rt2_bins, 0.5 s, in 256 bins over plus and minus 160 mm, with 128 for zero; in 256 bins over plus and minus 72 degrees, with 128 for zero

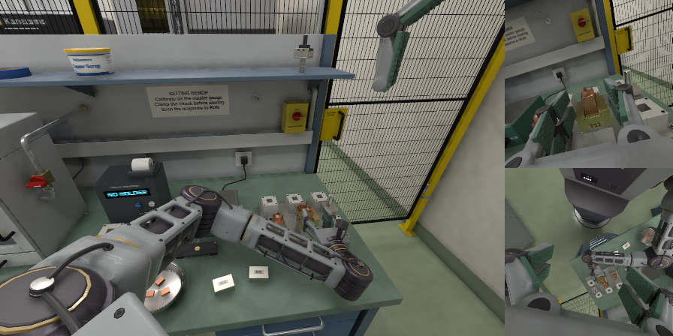R 351 28 610, 0 0 -100, 0 100 0, 112. L 643 215 141, 72 68 -11, 69 -73 1, 60. Camera 98 56 653, 67 52 -52, 61 -79 0

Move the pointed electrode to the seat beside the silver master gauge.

0 128 128 128 128 128 128 0 137 142 126 128 128 129 154
